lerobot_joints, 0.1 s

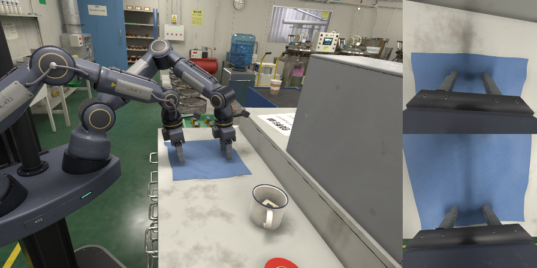R joints -75 74 -21 55 10 59 12, 331 351 17, 14 15 -98, 75 -67 0, 60. L joints 68 34 57 92 -60 64 -126, 451 485 15, 11 13 -99, 75 -67 0, 60. Torso joints 576. Camera 790 -213 456, -50 75 -43, 82 57 6
{"right_j1.pos": -74.6, "right_j2.pos": 74.0, "right_j3.pos": -20.9, "right_j4.pos": 55.4, "right_j5.pos": 9.6, "right_j6.pos": 59.1, "right_j7.pos": 12.1, "right_grip.pos": 54, "left_j1.pos": 68.0, "left_j2.pos": 34.3, "left_j3.pos": 56.9, "left_j4.pos": 91.8, "left_j5.pos": -60.0, "left_j6.pos": 63.8, "left_j7.pos": -126.5, "left_grip.pos": 55, "t1.pos": 576.2}

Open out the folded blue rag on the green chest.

{"right_j1.pos": -74.5, "right_j2.pos": 74.3, "right_j3.pos": -20.9, "right_j4.pos": 55.3, "right_j5.pos": 9.6, "right_j6.pos": 58.9, "right_j7.pos": 12.0, "right_grip.pos": 54, "left_j1.pos": 67.9, "left_j2.pos": 34.7, "left_j3.pos": 56.6, "left_j4.pos": 91.6, "left_j5.pos": -60.3, "left_j6.pos": 63.6, "left_j7.pos": -126.5, "left_grip.pos": 55, "t1.pos": 576.2}
